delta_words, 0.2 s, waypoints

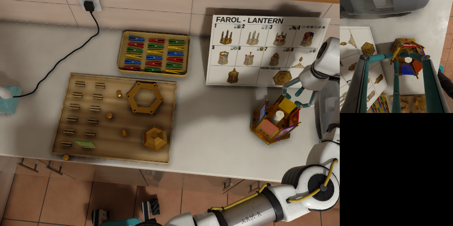R 436 968 431, 2 100 2, -66 3 -75, 21, tips 0 -17 199, 15 8 199, -15 9 199. Base. Camera 2041, 0 93 36, 100 0 0

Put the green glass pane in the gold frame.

R up 24 tipaway 0t500500500i500500500m500500500 B500500500
